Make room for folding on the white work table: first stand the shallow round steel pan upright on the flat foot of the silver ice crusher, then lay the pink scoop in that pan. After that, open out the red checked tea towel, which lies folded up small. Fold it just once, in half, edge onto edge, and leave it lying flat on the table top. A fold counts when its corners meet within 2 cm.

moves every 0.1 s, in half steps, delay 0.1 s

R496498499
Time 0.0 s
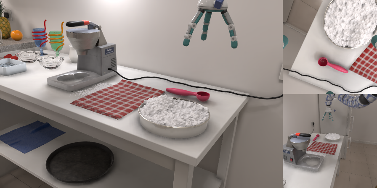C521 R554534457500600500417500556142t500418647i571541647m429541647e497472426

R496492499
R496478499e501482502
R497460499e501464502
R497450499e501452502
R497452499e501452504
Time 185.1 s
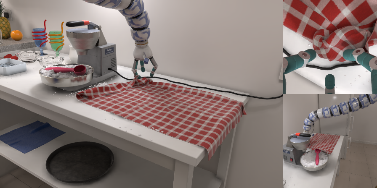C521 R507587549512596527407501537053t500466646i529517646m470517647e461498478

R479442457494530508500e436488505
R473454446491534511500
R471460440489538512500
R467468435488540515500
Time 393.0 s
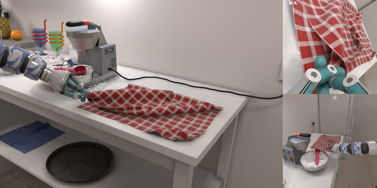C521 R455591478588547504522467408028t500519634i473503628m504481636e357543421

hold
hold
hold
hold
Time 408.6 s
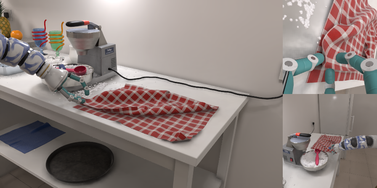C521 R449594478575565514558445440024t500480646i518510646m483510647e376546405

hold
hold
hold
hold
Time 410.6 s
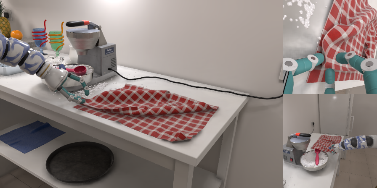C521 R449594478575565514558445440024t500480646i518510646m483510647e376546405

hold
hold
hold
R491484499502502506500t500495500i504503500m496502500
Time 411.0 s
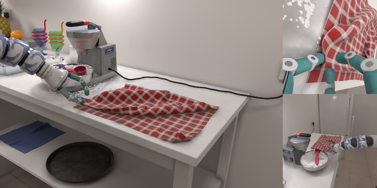C521 R449594478575565514558445440025t500480646i518510646m483510647e376546405

R485468494504504511500t500490500i508505500m491505500
R483454493506506517500
R487450492505508521500m495503500e510474505
R501442496505512526500e522472522
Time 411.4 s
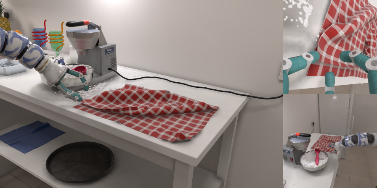C521 R446588477570570514561452437043t500471646i525514646m475515647e375542405

R513438500504514530500
R528432507505514534500e520464565
R539432508504514537500e507456593
R553438511506516536500e507452618
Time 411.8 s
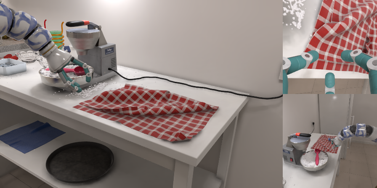C521 R450577477554583511564468430044t500470646i526515647m474515647e378537414

R561448513505518534500e517452629
R571462516504520530500e533454637
R575476516503520528500e553460628
R581484519505520526500
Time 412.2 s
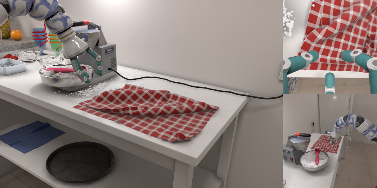C521 R462571480540591509561481423044t500470646i526515647m474515647e382529435

R585490519505520526500
R591492517505522526500
R595494518505522526500
R599498517504524524500
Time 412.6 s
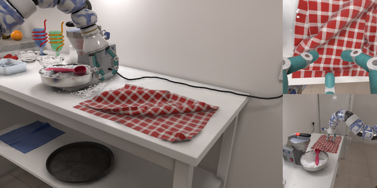C521 R474571482528596507554490416044t500470646i526515647m474515647e398524451

R601500516504524524500
R604508513502524525500
R611510510503524522500
R612522506502526523500
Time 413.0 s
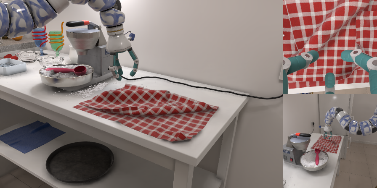C521 R491573485515599505543498410044t500470646i526515647m474515647e420519461

R615528502500526519500
R614536499500526517500
R611540497498526513500
R600540495498522513500
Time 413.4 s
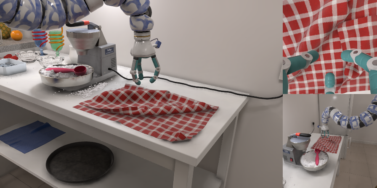C521 R510579486505600502529500404044t500470646i526515647m474515647e444515464

R580532493499520509500
R555526494500514506500
R531512498
hold
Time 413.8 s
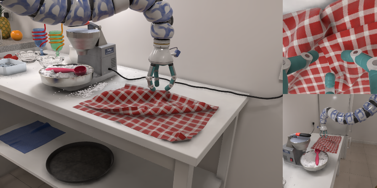C521 R522584485500600500520500402044t500470646i526515647m474515647e460512461

R500500500
hold
R497500499500500500500
hold
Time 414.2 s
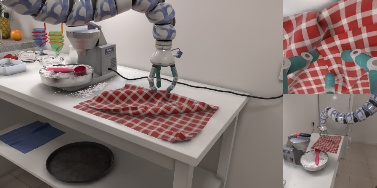C521 R522584485500600501520501402044t500470646i526515647m474515647e460512461

R497500499500498500500t500498500i502501500m498501500
R497512499500492500500
R495524498500484500500
R494538496500478500500
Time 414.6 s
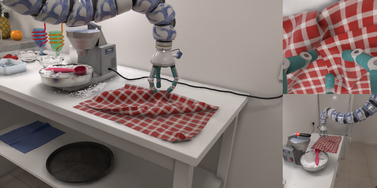C521 R522586485500600500523500403047t500468646i527516647m473516647e461513460

R494544494500474500500
R495544493500478500500
R497538497
R497534499502492499500
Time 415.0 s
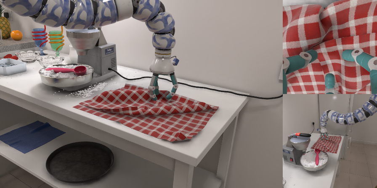C521 R522594484499600500535500406048t500468646i528516647m472516647e461516458

R498530501
R496520499
R496510499
hold
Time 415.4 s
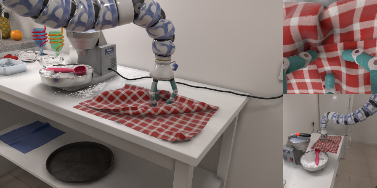C521 R522597484499600500537501407048t500468646i528516647m472516647e462518457

hold
hold
Rt500504500i496498500m504497500
hold
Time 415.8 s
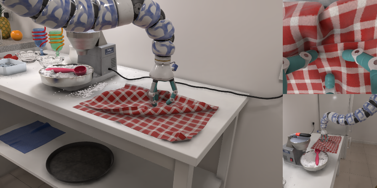C521 R522597484499600501537501407044t500470646i526515647m474515647e462518457

Rt500504500i496498500m505498500
Rt500504500i496497500m505498500
Rt500504500i496497500m504498500
Rt500504499i494496498m506496498
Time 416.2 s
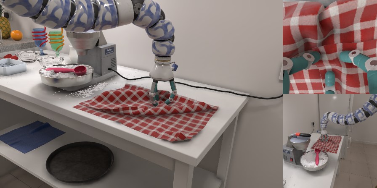C521 R522597484499600501537501407035t500475646i522513647m479513647e462518457

Rt500516493i479488489m521488489
Rt500525487i469483479m531482479
Rt500517492i479488487m521488487
Rt500507498i491496497m508496497
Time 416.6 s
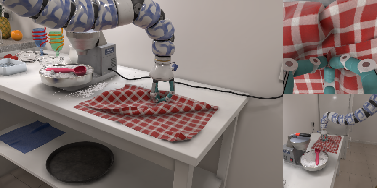C521 R522597484499600501537501407005t500486642i509503639m492503639e462518457

Rt500503500i497500501m503500501
Rt500501501i499502502m501501502
Rt500500501i501502502m499502502
Rt500499501i501502502m498502502
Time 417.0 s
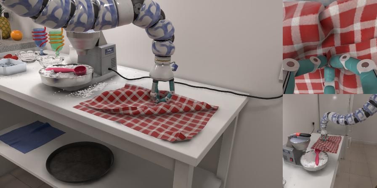C521 R522597484499600501537501407007t500486644i509505643m492505643e462518457

Rt500499501i502502502
Rt500499501i502502502m498502502
Rt500499501i502501502m498501502
R497496499t500499501i502501501
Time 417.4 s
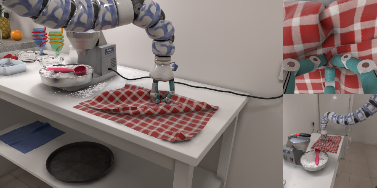C521 R522597484499600501537501407012t500485645i512507645m489506645e462518457

hold
hold
Rm499501500
hold
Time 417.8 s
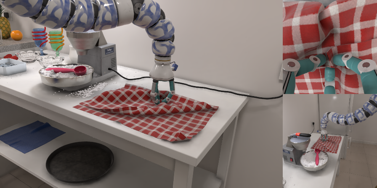C521 R522597484499600501537501407014t500484646i513508645m488507646e462518457

hold
Ri501500501
hold
hold
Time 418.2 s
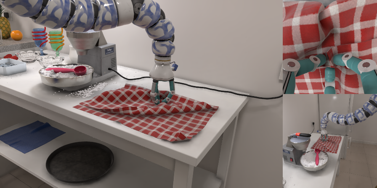C521 R522597484499600501537501407015t500484646i514508646m487507646e462518457

hold
hold
Rm500500501
hold
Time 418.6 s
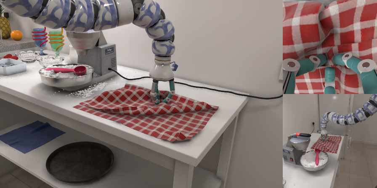C521 R522597484499600501537501407015t500484646i514508646m487508646e462518457

hold
hold
hold
hold
